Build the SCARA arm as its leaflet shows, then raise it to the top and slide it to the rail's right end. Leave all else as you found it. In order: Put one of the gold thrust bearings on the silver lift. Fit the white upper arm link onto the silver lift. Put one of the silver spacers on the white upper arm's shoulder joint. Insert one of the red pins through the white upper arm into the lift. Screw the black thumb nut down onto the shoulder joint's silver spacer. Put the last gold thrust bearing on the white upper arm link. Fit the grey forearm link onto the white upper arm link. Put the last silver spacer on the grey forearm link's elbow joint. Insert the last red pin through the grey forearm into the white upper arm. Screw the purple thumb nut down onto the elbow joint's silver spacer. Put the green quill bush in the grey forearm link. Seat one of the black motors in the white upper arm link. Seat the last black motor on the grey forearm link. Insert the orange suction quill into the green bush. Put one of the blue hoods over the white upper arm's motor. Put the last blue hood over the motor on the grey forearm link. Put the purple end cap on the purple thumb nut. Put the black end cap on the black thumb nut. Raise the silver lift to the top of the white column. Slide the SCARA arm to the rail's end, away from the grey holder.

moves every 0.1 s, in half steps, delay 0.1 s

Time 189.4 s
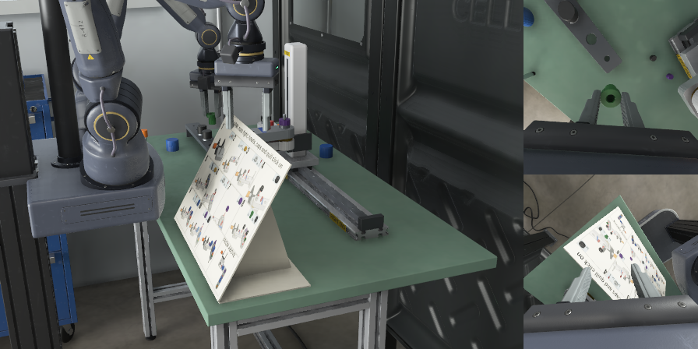C520 R492590546500600500403500523059e417507545 L462626708501600501590500457030e408510699

L516462399
L518466400
L519468399501500498500
L519472399
L520474400
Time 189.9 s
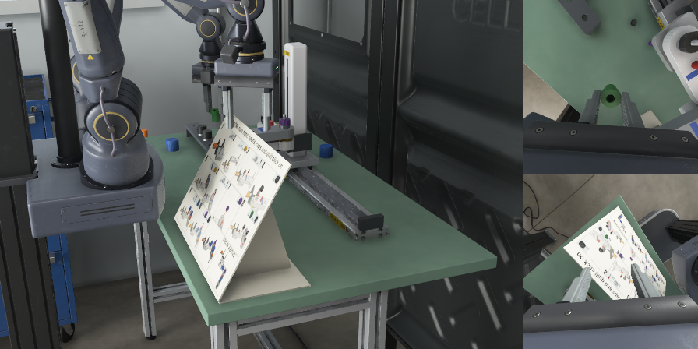C520 R492590546500600500403500523059e417507545 L467617682501600502590500457030e409508692

L523476400
L526478397
L525486401
L527494408e543508463
L520506428500500497500e540510468
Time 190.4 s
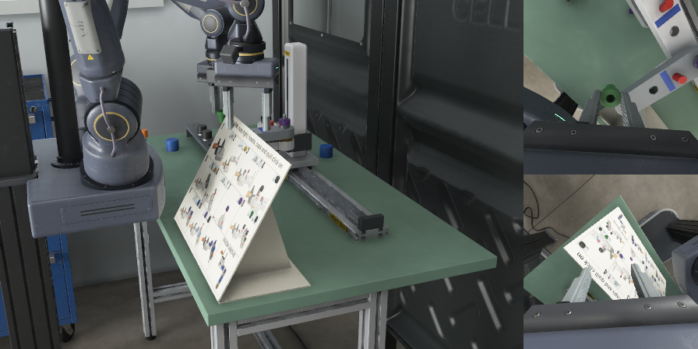C520 R492590545500600500403500523059e417507545 L475612653501600503590500457030e418508682

L512514458
L505514481
L501508496
hold
hold
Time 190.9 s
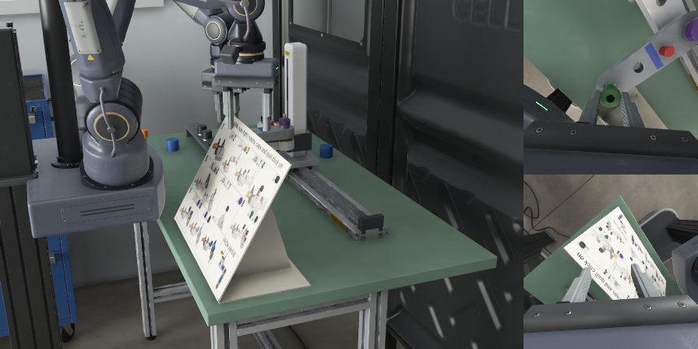C520 R492590545500600500403500523059e417507545 L477615647502600502590499457030e422509679

hold
hold
hold
L496498502
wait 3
L499500502
L499504502502500501500
L499506502
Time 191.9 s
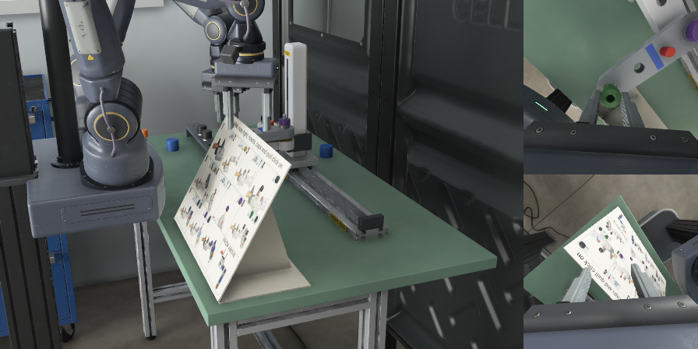C520 R492590546500600500403500523059e417507545 L477615647502600503590500457030e422509678

L497508500
L497508500
L496510502
L497510503
L499510502
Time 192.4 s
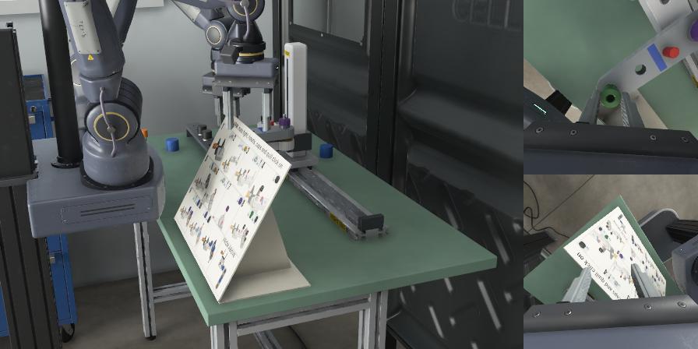C520 R492590545500600500403500523059e417507545 L477618648501600503590500457030e424510678

L497508500
L497510500
L497510500
L497510500
L497508500
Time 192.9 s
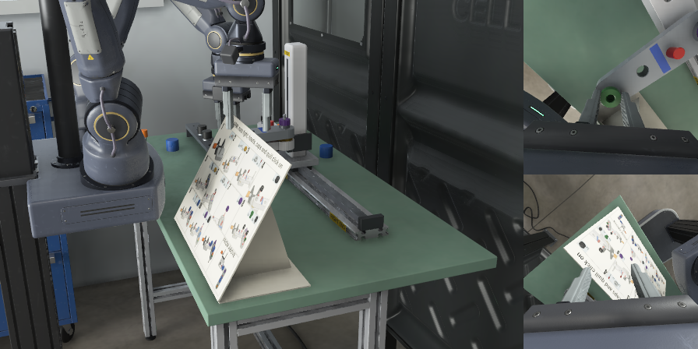C520 R492590545500600500403500523059e417507545 L477621647501600503590500457030e426511677

L497508503
L497506503
hold
L497500500
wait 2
L497500500500500500514
L497500500500500500512
hold
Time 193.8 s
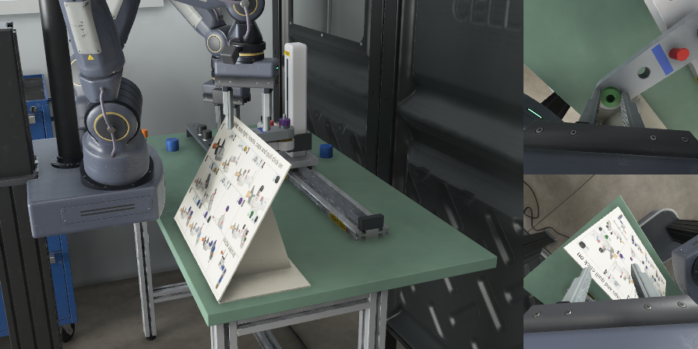C520 R492590545500600500403500523059e417507545 L477622648501600503590500457030e427511677

hold
hold
hold
L497490500
L497478500
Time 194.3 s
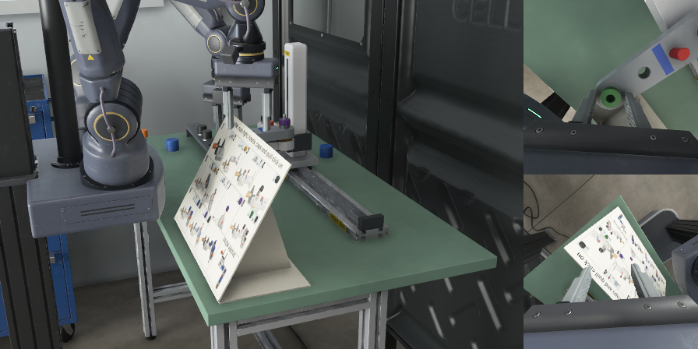C520 R492590545499600500403499523059e417507545 L477622648501600503590500457042e426511677

L495466512
L490462531
L484470557499500502512
L478488583
L476504602
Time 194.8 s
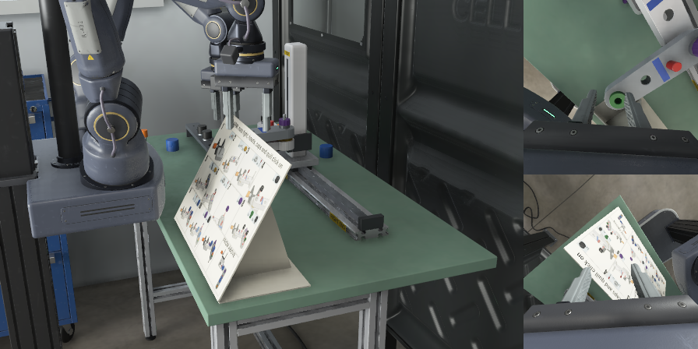C520 R492590545499600500403499523059e417507545 L474615658501600502590500457042e418509684

L473514608
L472518609
L475520606
L475522606500500500500
L475526606
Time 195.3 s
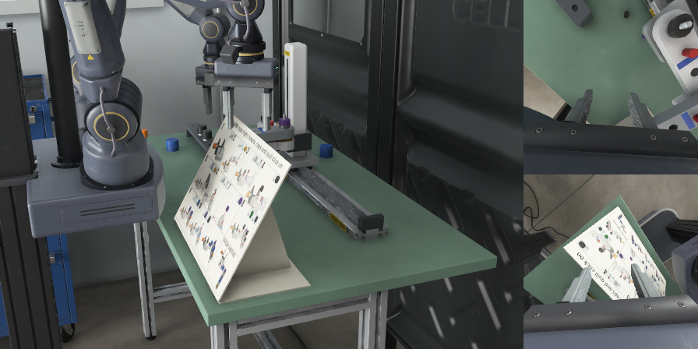C520 R492590546499600500403499523059e417507545 L468620686501600502590500457054e410509694

L475526606
L476526605500500500500
L476526605
L474528603
L474528603500500500500
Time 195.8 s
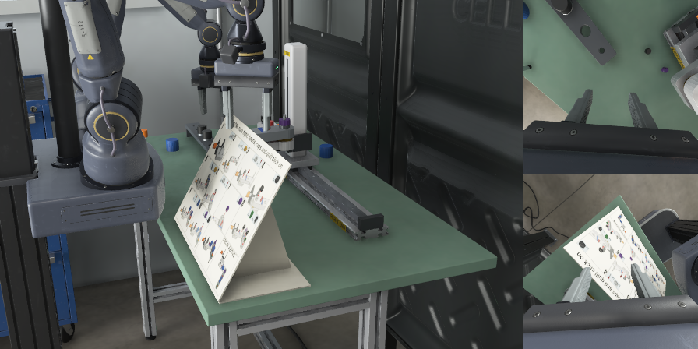C520 R492590546500600500403500523059e417507545 L462627713500600501590500457054e409511702

L476530605
L476532605
L474532603
L477534597
L478538593500500500500
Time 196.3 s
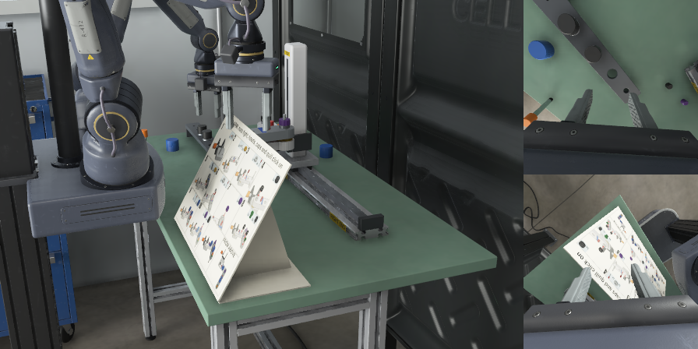C520 R492590546500600500403500523059e417507545 L456636740500600501590500457054e412518713

L483536574
L489530545
L493520521
hold
L499500502
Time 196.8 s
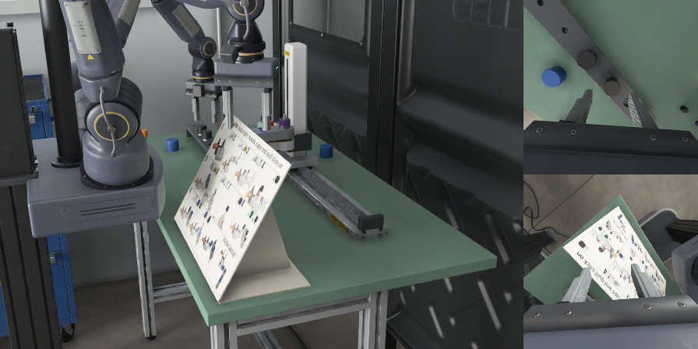C520 R492590546500600500403500523059e417507545 L453643751500600500590500457054e415524719

hold
hold
L498498499
hold
L500498497
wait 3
L497510497499500502500
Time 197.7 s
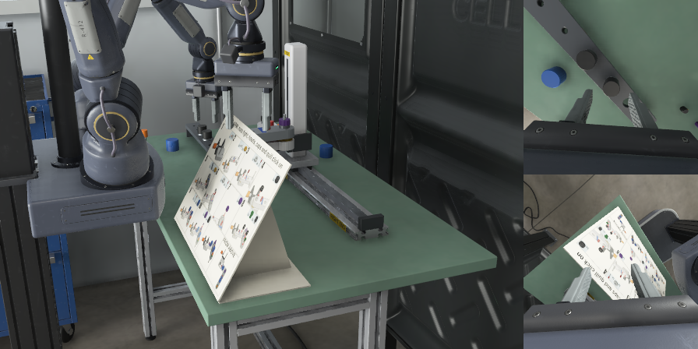C520 R492590546500600500403500523059e417507545 L454643751500600501590500457054e415524719

L498522496
L500540497
L498550499
L497546497
L498532499
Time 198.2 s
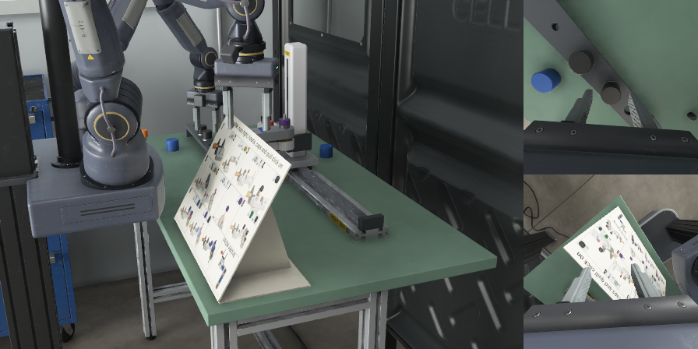C520 R492590546500600500403500523059e417507545 L454653751499600500590501457054e420529723

L498516499
hold
hold
L498498499498500499465
hold
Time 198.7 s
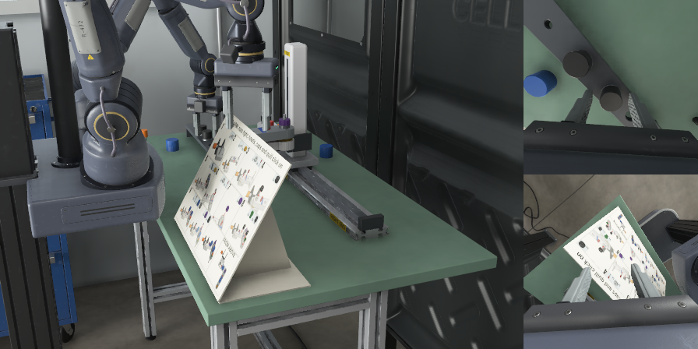C520 R492590546500600500403500523059e417507545 L454655750500600500590500457054e421530724

hold
hold
hold
hold
L498496499
L498484499
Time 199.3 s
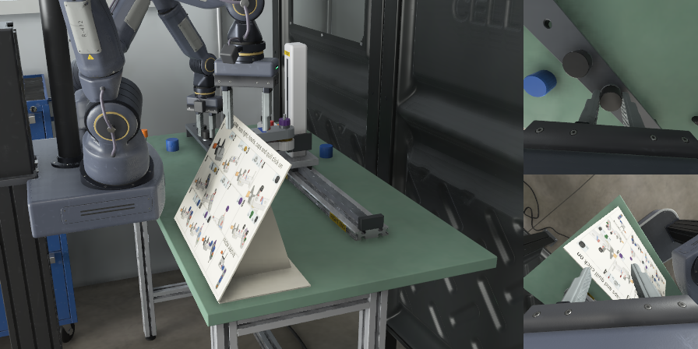C520 R492590546500600500403500523059e417507545 L454655751500600499590500457030e421530724

L498468499
L501448493
L506434484
L515428460502500501500
L525426438e474458456
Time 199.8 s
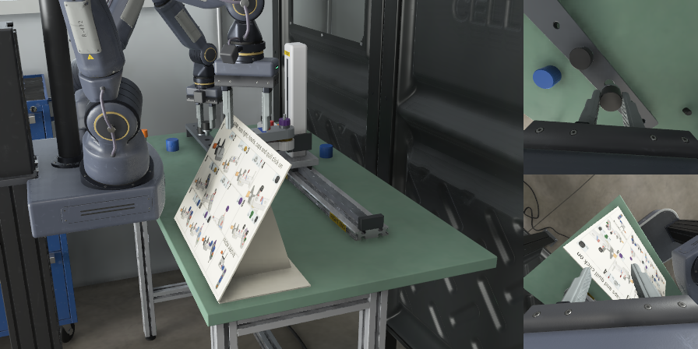C520 R492590546500600500403500523059e417507545 L455643748500600500590500457030e416522717

L537432424500496500500
L542438418500494500500
L547444415500492500500
L549448413500490500500
L550456414500490500500
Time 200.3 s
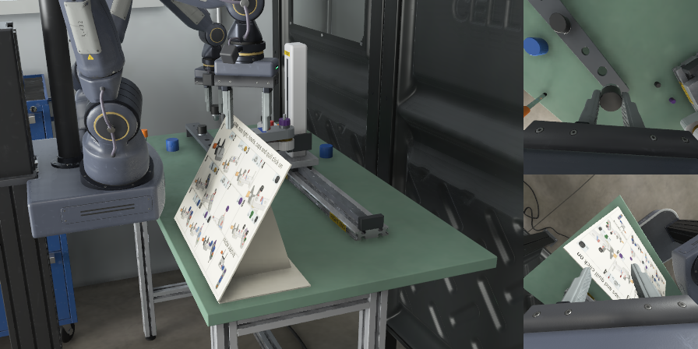C520 R492590546500600500403500523059e417507545 L467626726499600501593501462030e413514706

L555456411500490500500
L557460415500490500500
L560464412498490499500
L559470413498490499500
L561472413500490500500
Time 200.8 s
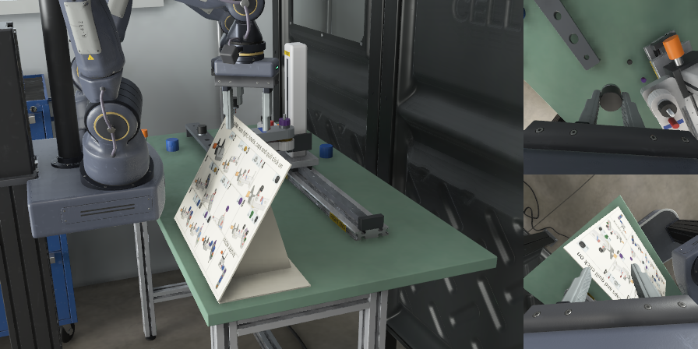C520 R492590546500600500403500523059e417507545 L481617706499600501595501470030e419513698

L564476416501490498500
L569480414501490498500
L566490417500490500500
L566500417500492500500
L561518426501494498500
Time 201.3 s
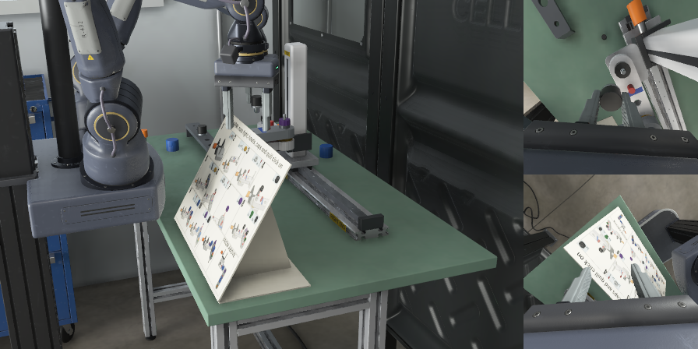C520 R492590546500600500403500523059e417507545 L498613683499600501598501479030e432516687

L551530441500496497500
L533536463
L513532485
L501520498500500500500
hold
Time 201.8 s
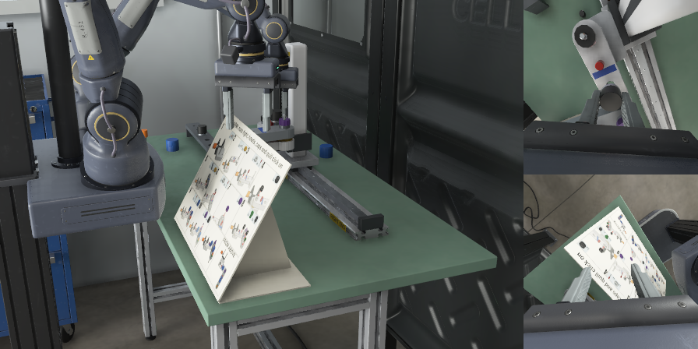C520 R492590545500600500403500523059e417507545 L508620672500600502598501481030e442522682

hold
L497498500
hold
L497498500
L496498502
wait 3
L497500500
L497504500501500498500
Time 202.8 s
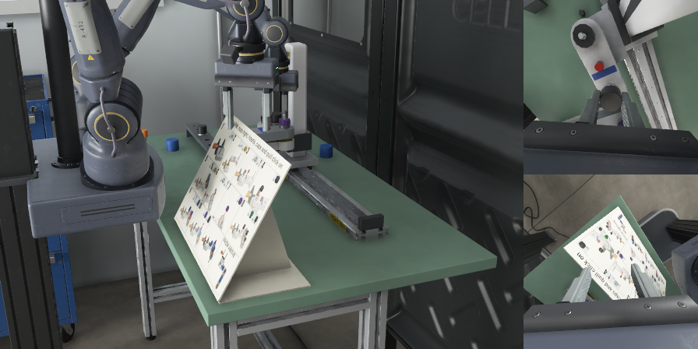C520 R492590545500600500403500523059e417507545 L508621673499600502598501481030e442522682

L497508500
L497508500
L499508502
L499508502
L499508502
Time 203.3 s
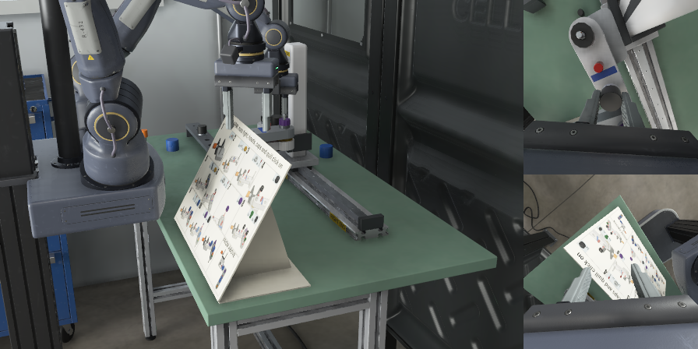C520 R492590546500600500403500523059e417507545 L508623673500600502598501481030e443522681

L497508500
L496508502
L496508502
L497508500
L497508500
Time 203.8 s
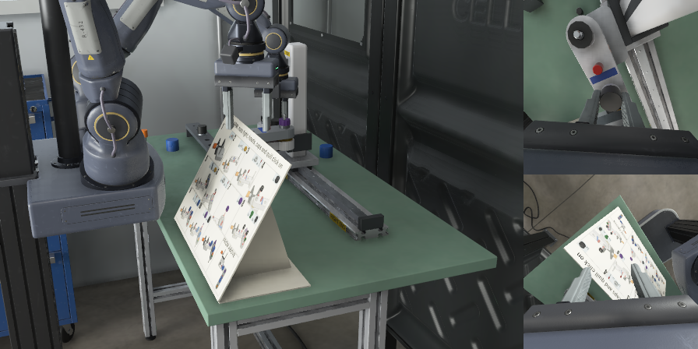C520 R492590545500600500403500523059e417507545 L508626673500600502598501481030e444523681

L497506500
hold
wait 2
L499498502500500500514
L499498502500500500511
hold
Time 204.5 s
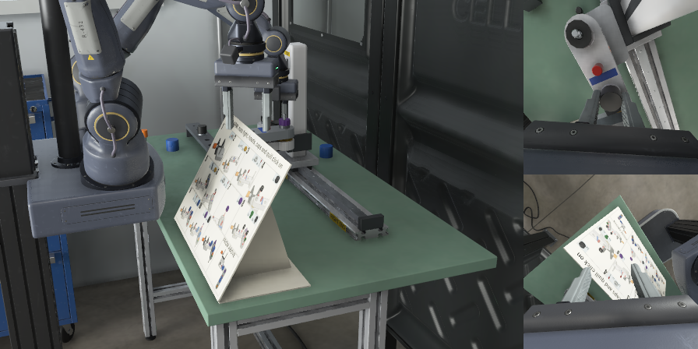C520 R492590545500600500403500523059e417507545 L508627673500600502598501481030e444524681

hold
hold
hold
L497492500
L497478500
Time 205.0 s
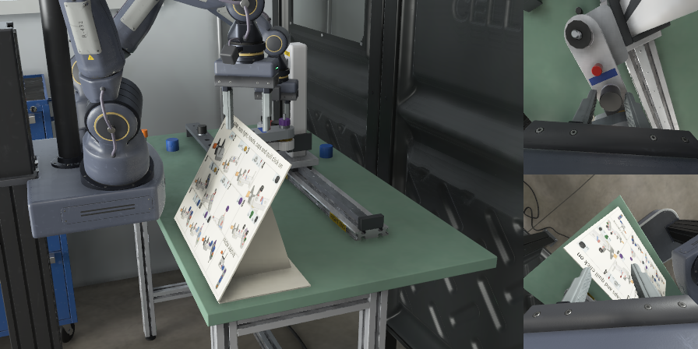C520 R492590545500600500403500523059e417507545 L508626673500600502598501481041e444523681

L495462503
L491446511498504499500
L480446530500510500512
L464458556500516500500
L449476577500518500500
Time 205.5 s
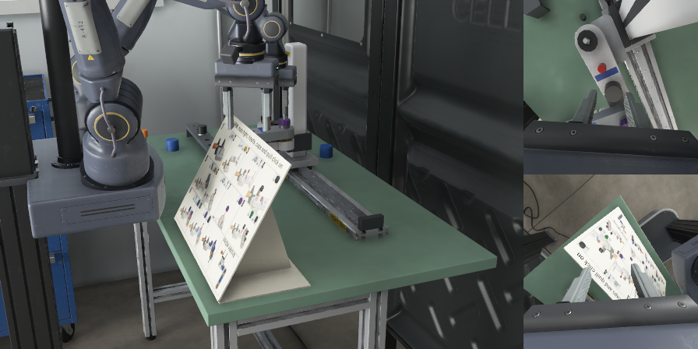C520 R492590545499600500403499523059e417507545 L504615679500600502597500475041e436518685

L442490589500520500500
L441502594499520502500
L441508594499520502500
L439514592500520500500
L442516589500520500500
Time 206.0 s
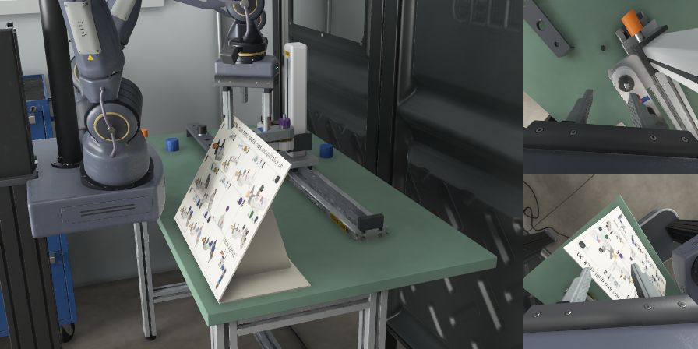C520 R492590546499600500403499523059e417507545 L491615700500600501591500459053e423514697

L440520591500520500500
L442520589500520500500
L439524592500520500500
L440524591500520500500
L442526589500520500500
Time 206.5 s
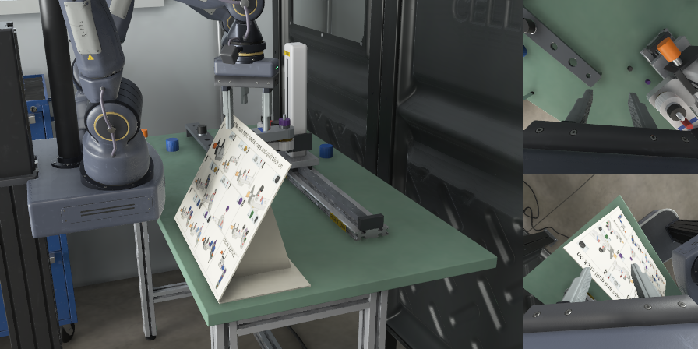C520 R492590546500600500403500523059e417507545 L474622726501600501581500442053e415515706

L443528588502520501500
L442530589502520501500
L443532588500520500500
L442534589500520500500e484524544
L441538587500520500500
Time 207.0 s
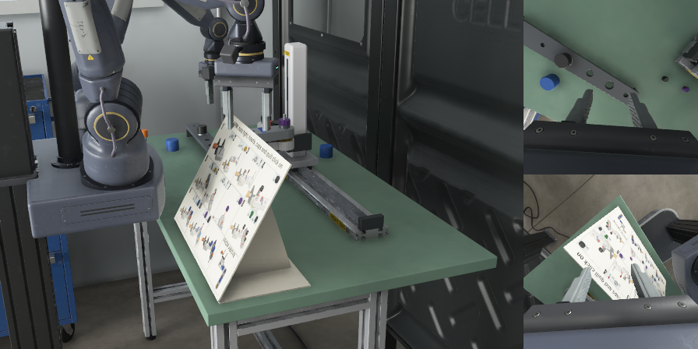C520 R492590546500600500403500523059e417507545 L461629747500600500571500429053e411520716

L447540580500520500500
L450546576500520500500
L463544558500516500500
L476534532500510500500
L489522514
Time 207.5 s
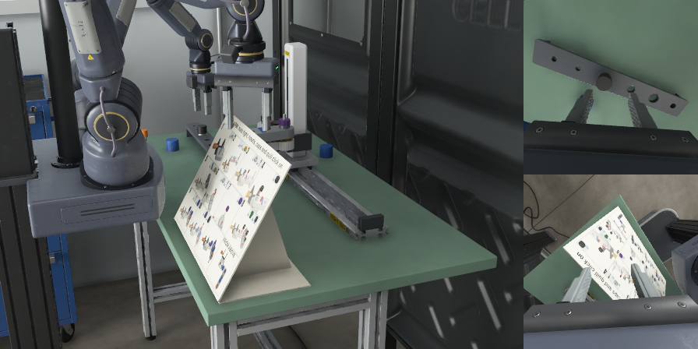C520 R492590546500600500403500523059e417507545 L449641765500600499558499419053e409528726

L495510503503502500500
hold
hold
L498498499500500500500
L498504499
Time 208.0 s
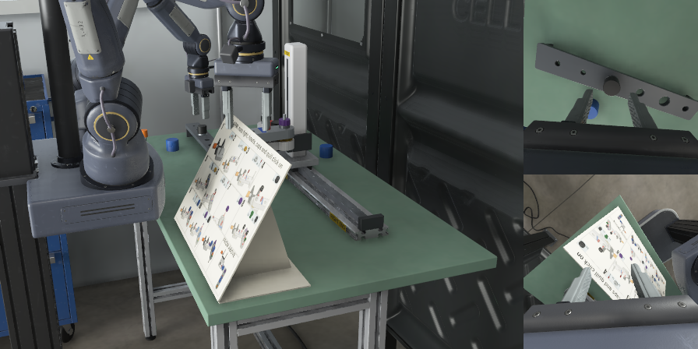C520 R492590546500600500403500523059e417507545 L448643766500600500557500418053e410528727

L501514498
L501530498
L498546499
L497548497
L498538499
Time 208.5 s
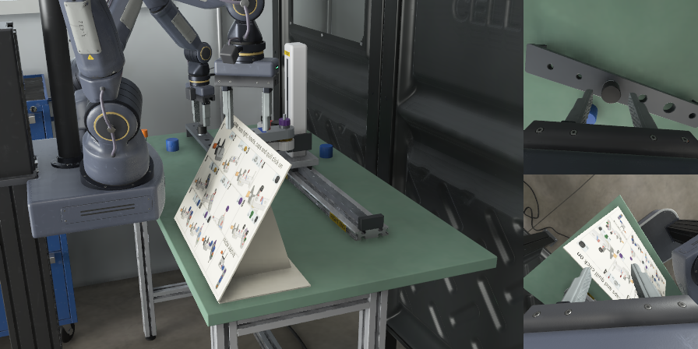C520 R492590546500600500403500523059e417507545 L448652766500600500557500418053e413533730

L498522499500500500500
hold
L498502499
L498500499500500500466
hold
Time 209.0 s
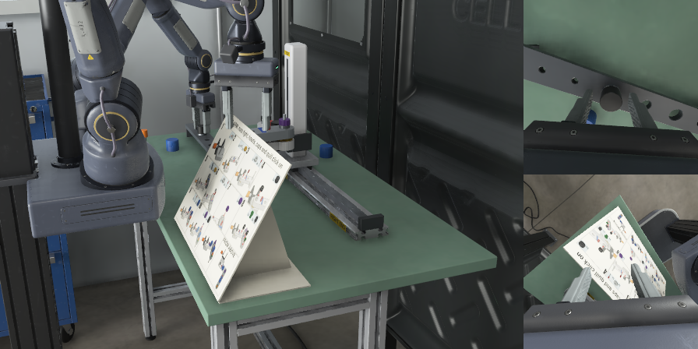C520 R492590546500600500403500523059e417507545 L448655766500600500557500418053e414535731

hold
hold
hold
hold
L498498499
hold
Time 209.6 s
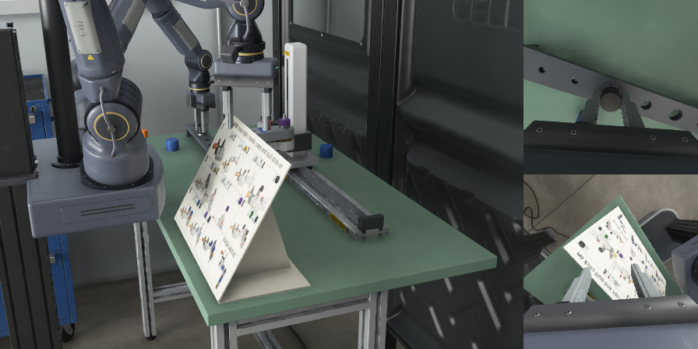C520 R492590546500600500403500523059e417507545 L448655766500600500557500418030e414535731

L498496499
L498484499
L500468497
L501450493
L504436483
L513430459
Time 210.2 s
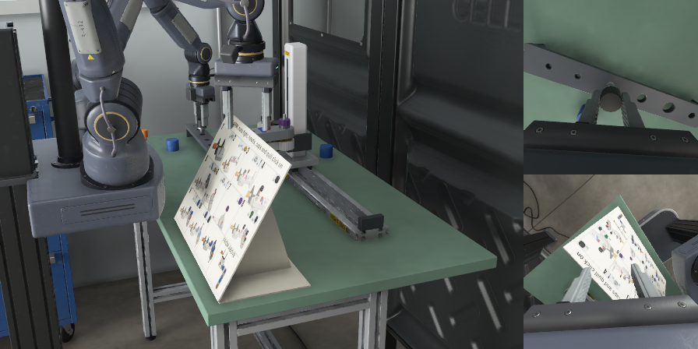C520 R492590546500600500403500523059e417507545 L449646765500600500557500418030e411529727

L522430433
L529440415
L532448407500500500500
L532458405
L533462403
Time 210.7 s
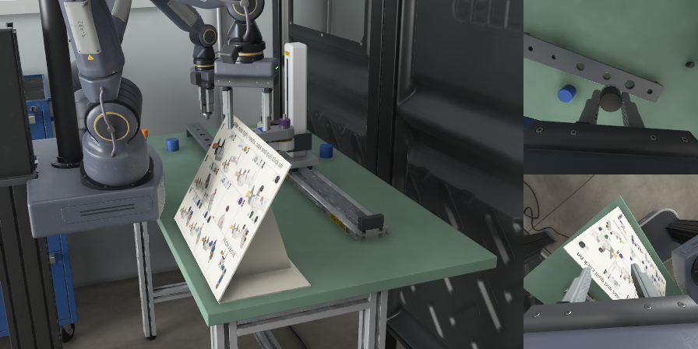C520 R492590546500600500403500523059e417507545 L457631744500600500557500418030e408518714

L535462402
L533464403501500498500
L534466399
L533470400
L534472399
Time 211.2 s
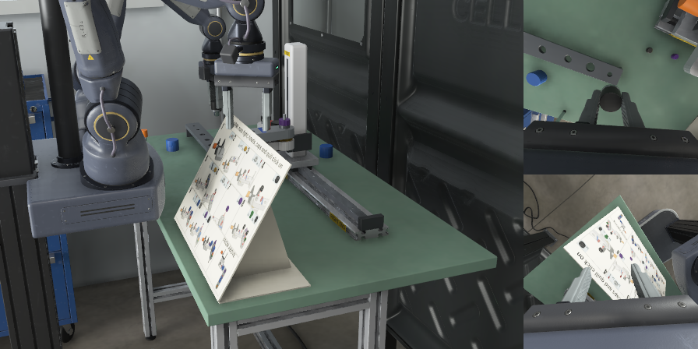C520 R492590546500600500403500523059e417507545 L467622715500600501557501418030e408513705

L535472402
L536472400
L534474399
L534476399
L534476399
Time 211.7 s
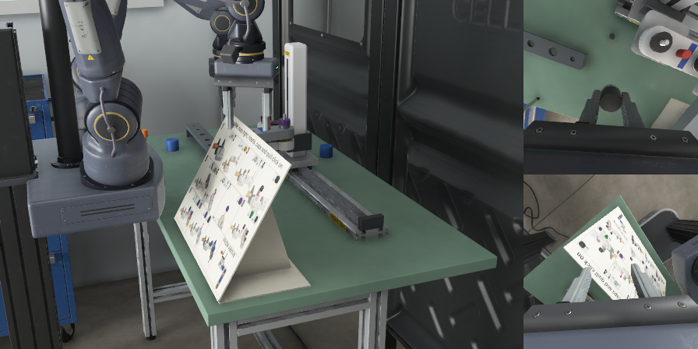C520 R492590546500600500403500523059e417507545 L476616692500600501557501418030e413511698

L537476396
L536480400501500498500
L536482397e544506469
L534484399
L535492404
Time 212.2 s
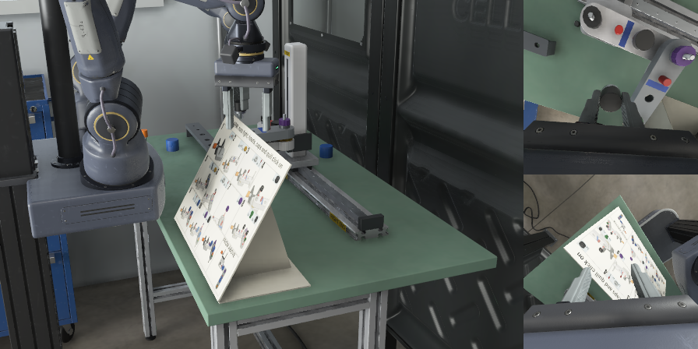C520 R492590546500600500403500523059e417507545 L487611663501600502557502418030e423512690

L530500413
L521510437
L511516465
L503512490
hold
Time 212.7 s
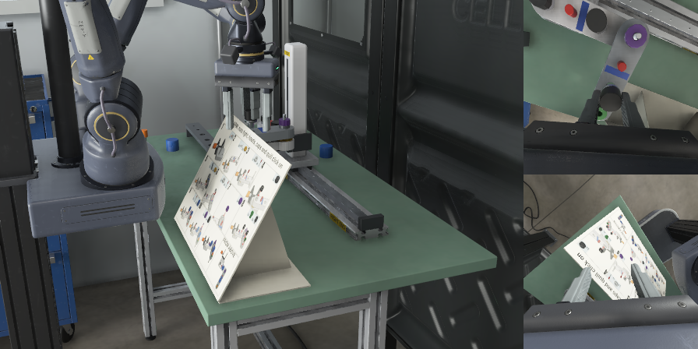C520 R492590545500600500403500523059e417507545 L491613651501600502557501418030e431515682

hold
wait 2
L497504503501500498500
L496508505
L495510503
L497508503501500498500
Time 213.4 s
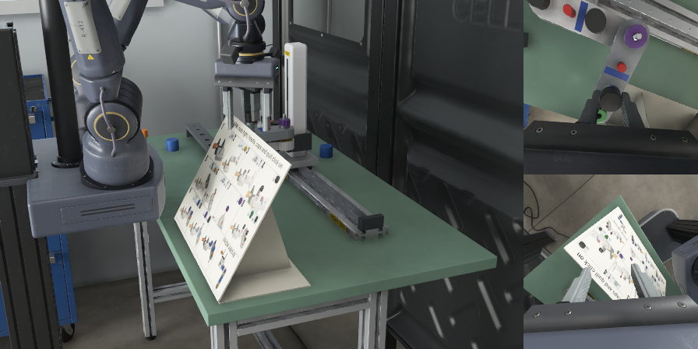C520 R492590545500600500403500523059e417507545 L491615652501600503557501418030e432515682

L497508503
L497508500
L497508500
L499508502
L499508502
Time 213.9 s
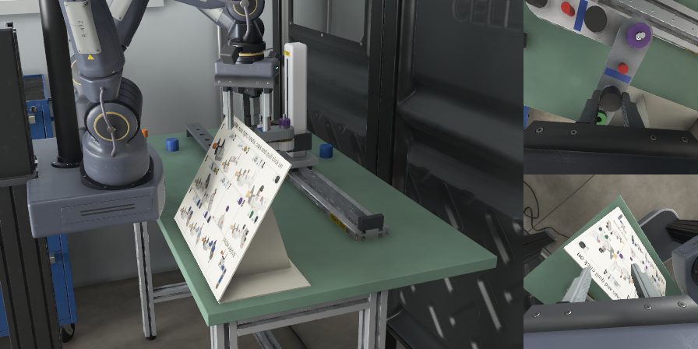C520 R492590545500600500403500523059e417507545 L491617652502600503557502418030e433515682

L497508503
L497508503
L499508502
L497506500
hold
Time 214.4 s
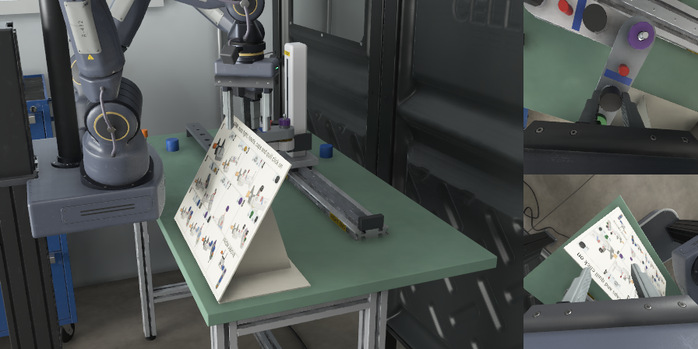C520 R492590545500600500403500523059e417507545 L491620652502600503557502418030e434516682

hold
L499500502500500500514
L499500502500500500511
hold
hold
hold
